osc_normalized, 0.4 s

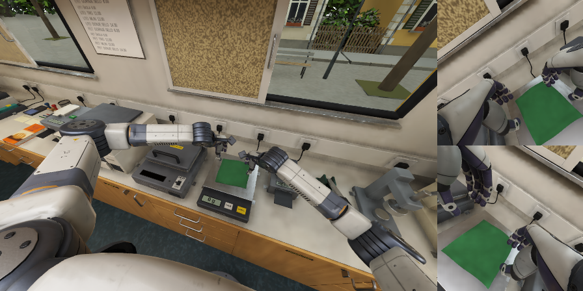R 571 22 997, -5 20 -98, 97 22 -1, 44, tips 15 18 125, 21 77 125, 4 76 125, -12 77 122, -27 79 109. L 572 154 1048, -1 -13 -99, -100 4 1, 44, tips 15 -17 124, 21 -76 125, 4 -76 125, -12 -77 122, -28 -79 109. Base. Head 18 45. Camera 127 25 1567, 67 22 -71, 31 -95 0

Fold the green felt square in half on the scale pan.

[0.040, 0.045, -0.078, 0.000, 0.000, 0.000, 0.08, 0.000, 0.000, 0.000, 0.000, 0.000, 0.000, 0.000, 0.000, 0.000, 0.000, 0.000, 0.000, 0.000, 0.000, 0.000, 0.005, -0.058, -0.347, 0.037, -0.003, 0.050, 0.09, 0.000, 0.000, 0.000, 0.000, 0.000, 0.000, 0.000, 0.000, 0.000, 0.000, 0.000, 0.000, 0.000, 0.000, 0.000, 0.000, 0.000, 0.000, 0.000, 0.000]
